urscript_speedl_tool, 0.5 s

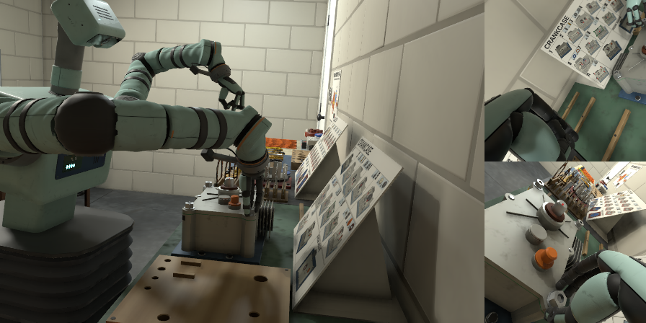R 32 264 885, 0 100 0, 30 0 95, 22, tips 12 22 105, 18 57 105, 3 57 105. L -25 99 1289, 0 100 0, -89 0 46, 0, tips 18 -37 67, 14 -40 105, 5 -37 62. Camera 1241, 1 18 98, 100 -6 0

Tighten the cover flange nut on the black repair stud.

speedl(in_tool([0.047, -0.009, -0.068, 0.00, 0.00, 0.00]), a=5) # right
rq_move(172) # right
set_thumb([0.000, -0.004, 0.000]) # right
set_index([-0.001, 0.004, 0.001]) # right
set_middle([0.000, 0.004, 0.000]) # right
speedl(in_tool([0.000, 0.000, 0.000, 0.00, 0.00, 0.00]), a=5) # left
rq_move(255) # left
set_thumb([0.000, 0.000, 0.000]) # left
set_index([0.000, 0.000, 0.000]) # left
set_middle([0.000, 0.000, 0.000]) # left
